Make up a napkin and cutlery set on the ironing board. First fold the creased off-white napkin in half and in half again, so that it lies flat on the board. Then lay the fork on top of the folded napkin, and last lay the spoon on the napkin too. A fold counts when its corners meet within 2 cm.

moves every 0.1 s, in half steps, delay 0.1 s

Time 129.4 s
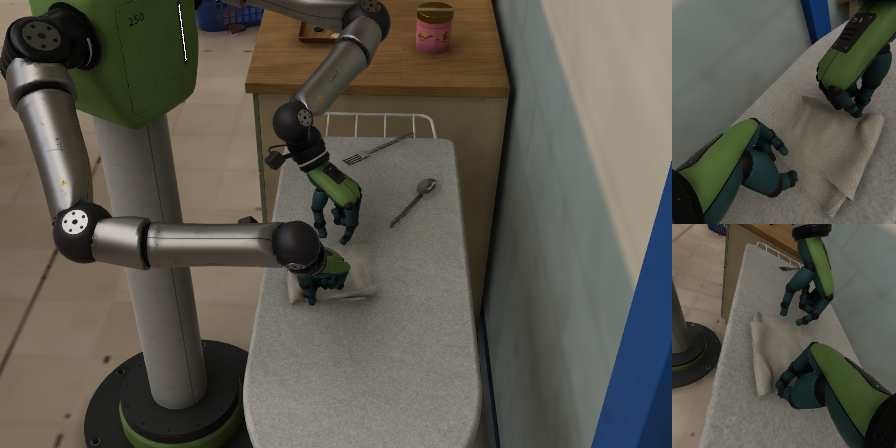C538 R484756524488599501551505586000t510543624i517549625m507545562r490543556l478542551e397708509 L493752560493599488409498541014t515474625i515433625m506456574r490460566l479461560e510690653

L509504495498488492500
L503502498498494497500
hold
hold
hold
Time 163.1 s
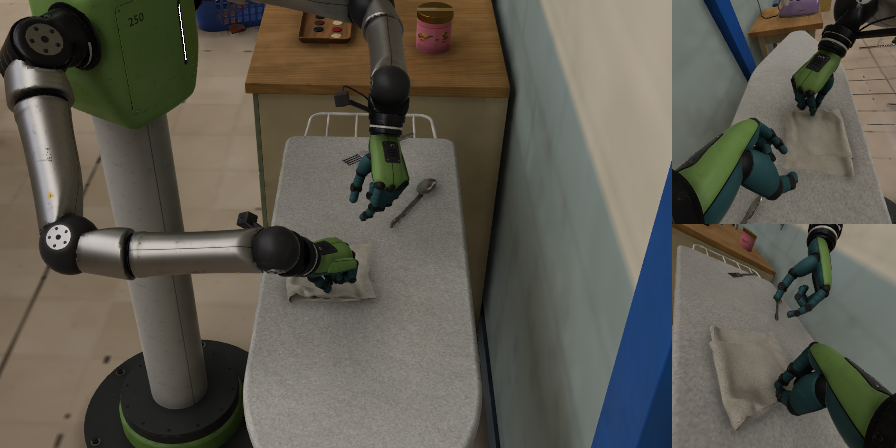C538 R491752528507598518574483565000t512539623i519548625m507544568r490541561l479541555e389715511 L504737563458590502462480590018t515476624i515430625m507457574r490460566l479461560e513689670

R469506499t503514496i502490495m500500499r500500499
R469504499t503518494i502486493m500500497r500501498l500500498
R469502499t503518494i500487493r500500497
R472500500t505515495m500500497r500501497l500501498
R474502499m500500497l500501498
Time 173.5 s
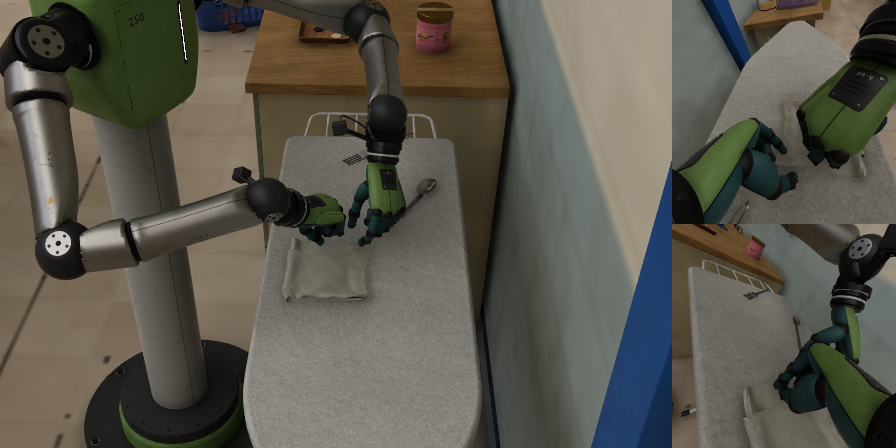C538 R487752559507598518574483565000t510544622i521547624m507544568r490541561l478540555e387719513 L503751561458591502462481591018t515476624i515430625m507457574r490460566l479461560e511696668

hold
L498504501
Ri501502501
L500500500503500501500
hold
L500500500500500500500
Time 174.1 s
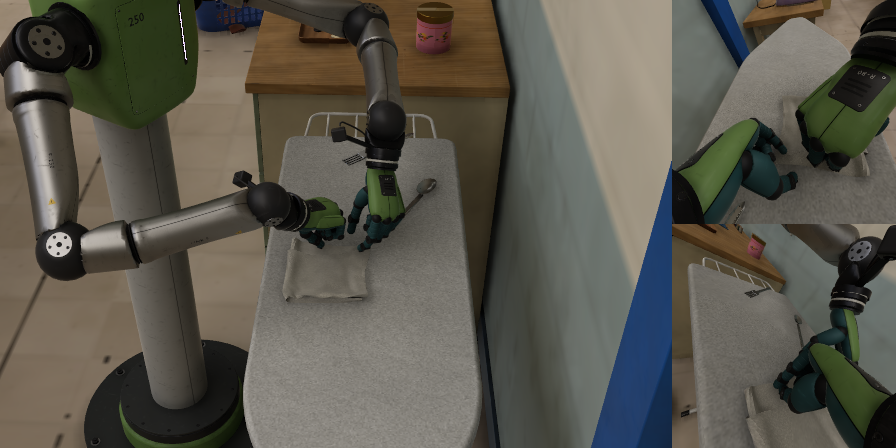C538 R487754559507598518574483565000t510544621i521548625m507544568r490541561l478540555e387720514 L503754562458591502462480591018t515476624i515430625m507457574r490460566l479461560e510698668

hold
R500502500
R500510500 L499506498
R500514500 L500512500
R500512500i499500500 L500512500
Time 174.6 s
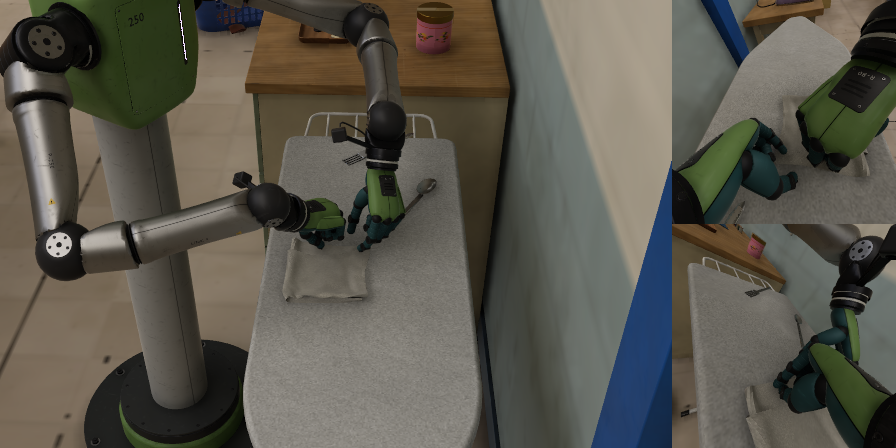C538 R487755559507598518574483565000t510544621i522548625m507544568r490541561l478540555e386721514 L503754561458591502462480591018t515476624i515430625m507457574r490460566l479461560e510698668

R500506500t503503500i500494498m500500501
Rt503510498i500488495m500500499r500500499 L500504500i500500501
Rt504514496i501484492m500501498r500501498l500501498 L501504502
Ri498488494m500500497r500501497 L504502502
Rt504509497m500500497l501501498 L505504504
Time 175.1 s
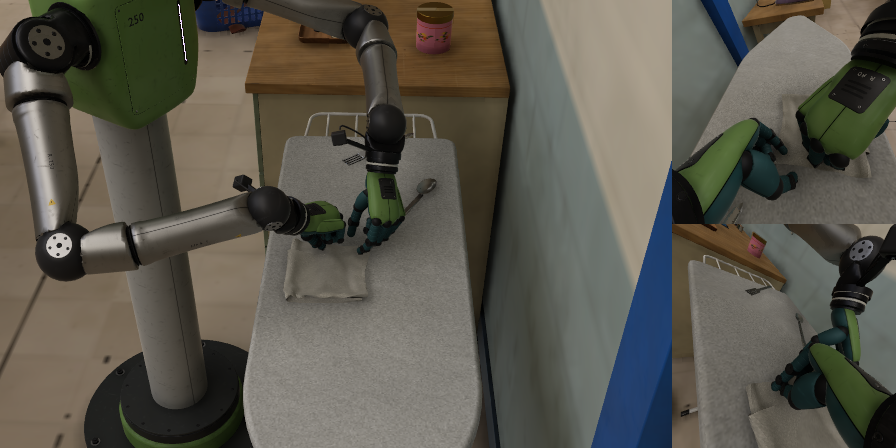C538 R487756559507598518574483565000t512550621i522541622m507544567r490541560l478540554e386721514 L503755561458591502462481591017t515476624i515432625m507457574r490460566l479461560e510699668

Ri502492496m500500497r500501497l500501498 L507504505
L508502507
L508502507
Rt508509498i502491496m500500498 L507504505i500498500
L507504505
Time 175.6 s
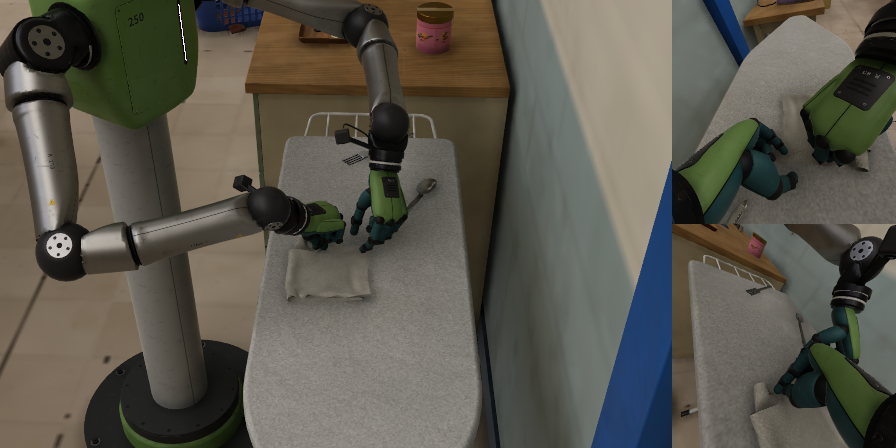C538 R487756559507598518574483565000t508551620i519540621m507545564r490543556l478542552e386721514 L505755562458591502462481591017t515476624i515432626m507457574r490460566l479461560e510699669

L507502505
L505502504
Li499498500
hold
Li498498500
Li498498501
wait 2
L503502501i499497500
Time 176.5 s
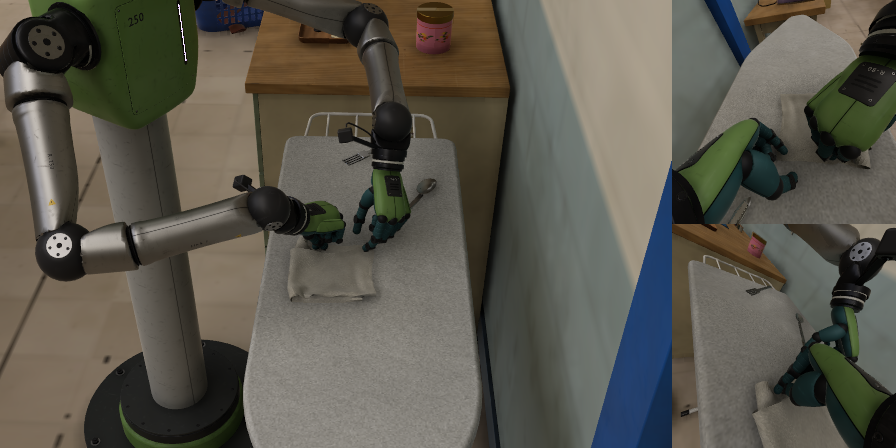C538 R487756559507598518574483565000t508551621i519540621m506546564r490543556l478542551e386721514 L506755563458591502463481591017t515476624i515431626m507457574r490460566l479461560e510699669

L503500501
L501498502
L500494500
L499490498
L499488498i500501500
R500502500 L500482500
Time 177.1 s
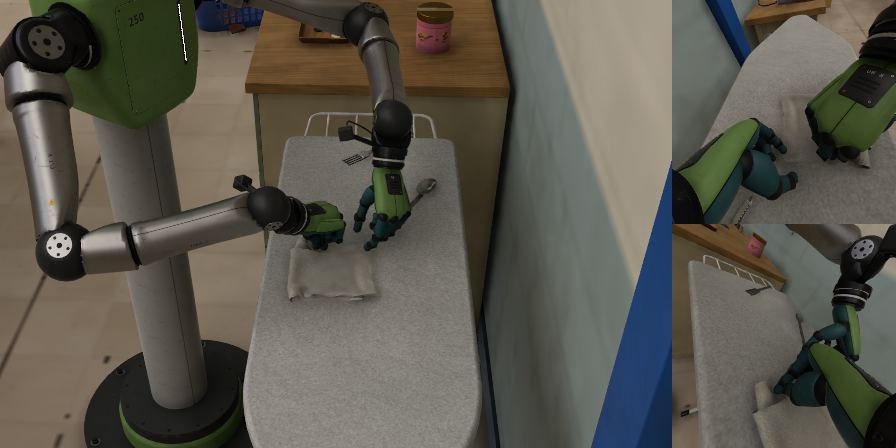C538 R487756559507598518574483565000t508551621i519540621m506546564r490543556l478542551e386721514 L506754563458591502462480591018t515476624i514429626m507457574r490460566l479461560e510698669

R500498500 L500474500i501502500
R500494500 L500462500
R500490500 L500450500
R500480500 L500444500
R501470497t509509496l501500499 L500448500
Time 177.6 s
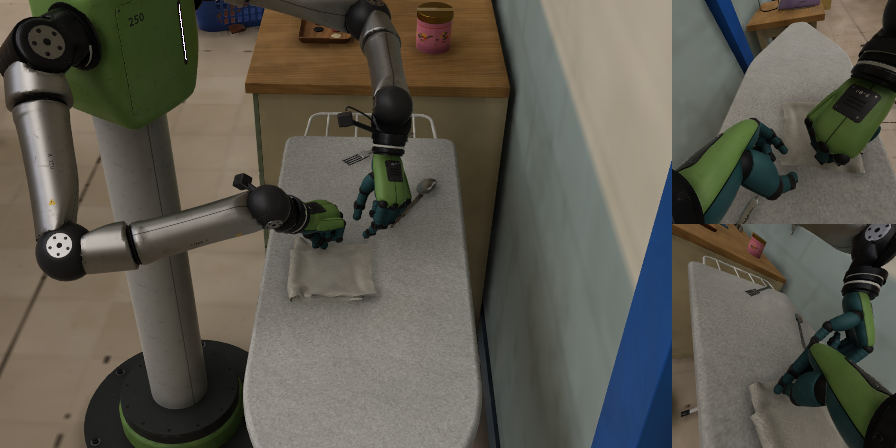C538 R487755559507598518574483565000t508551621i519540621m506546564r490543556l478542551e386721514 L506745563458591502462480591017t515476624i515430626m507457574r490460566l479461560e512694670

R501458486 L500466500
R500450468t507492503i498511504m500499500l501500500
R497448446t507492504m500498504r500499504l501498504
R498452428m500498507r500498506l500498506
R497466414m500499507r500498507l500498506
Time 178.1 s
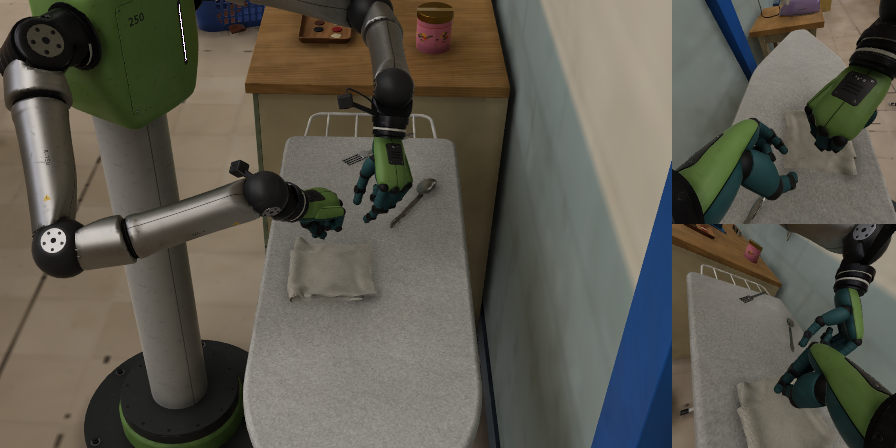C538 R487744553507598518574483565000t508549621i518542622m506545564r490542557l479541552e386716510 L506738563458591502462480591017t515476624i515431626m507457574r490460566l479461560e512691670

R496480417t507500501i500503501r500499504l500499503
R497492446t507499501i500504502m500500501r500500501l501500500
Rm500500499r500501498
Ri500504502l500501498
R500500500t506498501m500500499
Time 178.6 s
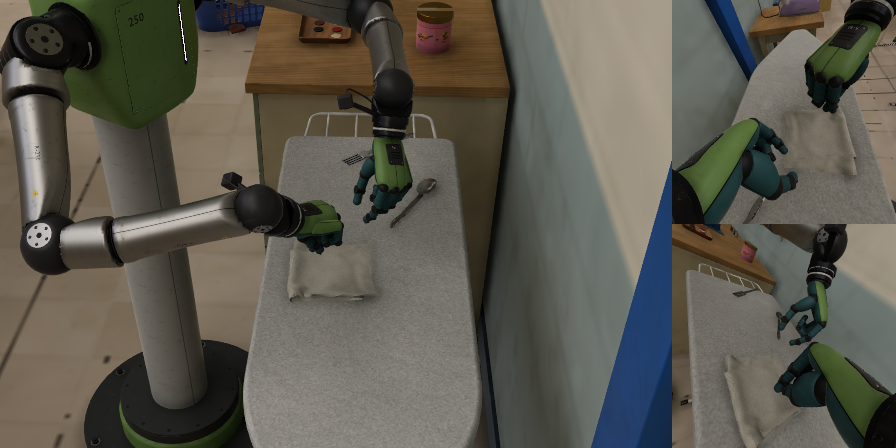C538 R486739537507598518574483565000t508549621i519543623m506544570r490541563l479540557e384712507 L506738563458591502462480591017t515476624i515431626m507457574r490460566l479461560e512691670

Rt505493502i500508503m500500501r500500501l500500501
Rm500500503r500499502l500499502
Ri500508503r500499503l500499503
Rt504495502m500500503r500500503
Ri501507502
hold
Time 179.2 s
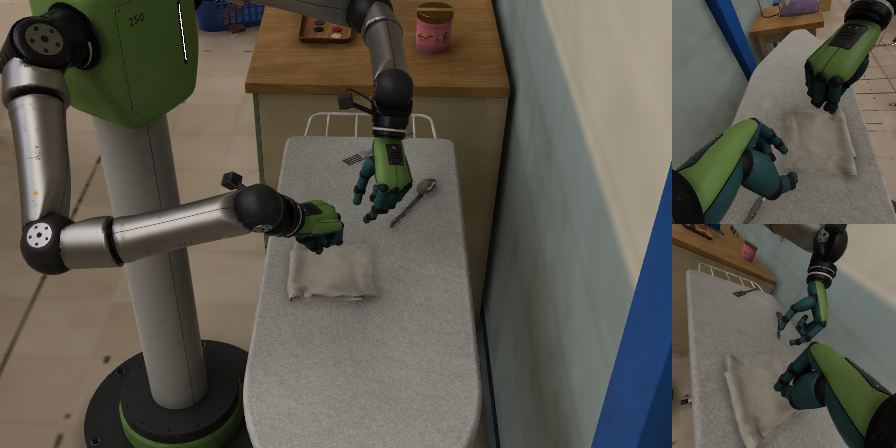C538 R486739537507598518574483565000t508548621i519544623m506544573r490540565l478539558e384712507 L506738563458591502462480591017t515476624i515431626m507457574r490460566l479461560e512691670

Rt504499500i502503501
R501508493m500500498r500500498l501500499
R506524478m500500497r500500497l501501498
R508540466t502498501m500500497l501500497
R506550462500498500500m500500497r500500497l500500498
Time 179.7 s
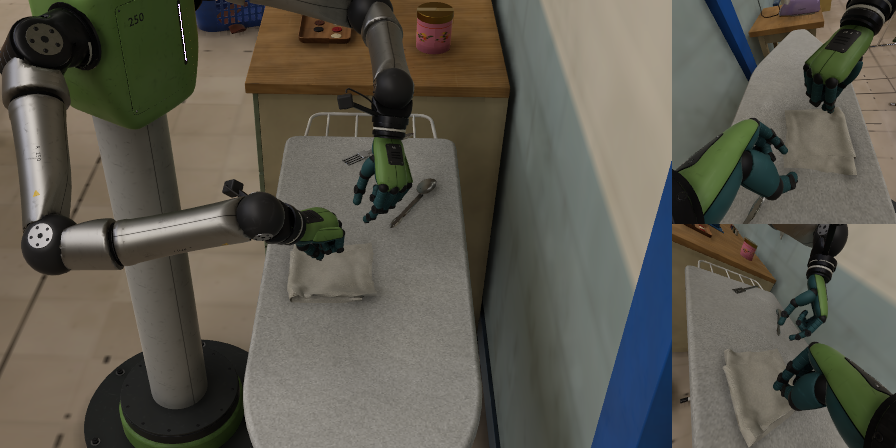C538 R487742534507598518574483565000t510548620i521545623m506544571r490541563l479540557e385712508 L506738563458591502462480591017t515476624i515431626m507457574r490460566l479461560e512691670

R498552469l500500498
R491548480t502498501
R487536489m500500499
R482520496
R478510498
